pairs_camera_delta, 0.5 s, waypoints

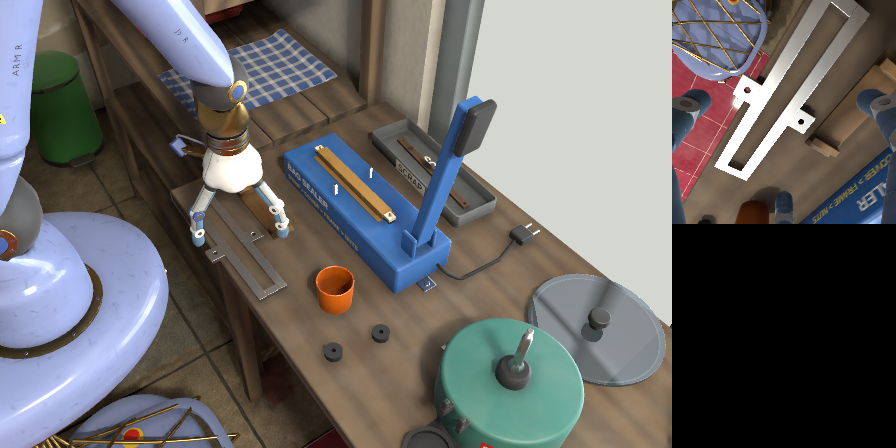R -153 -11 967, -1 69 73, 79 -44 43, 131, tips 0 -74 147, 64 37 147, -64 37 147. Base. Camera 1562, 0 -69 -73

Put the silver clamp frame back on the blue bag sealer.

position x=+0 y=+31 z=+38 rotation rx=+0.5 ry=-0.9 rz=-0.9 grip=+1 thumb thumb_x=+0 thumb_y=+1 thumb_z=+0 index index_x=+0 index_y=+0 index_z=+0 middle middle_x=+0 middle_y=+0 middle_z=+0 | base forward=+0 left=+0 turn_left=+0.0
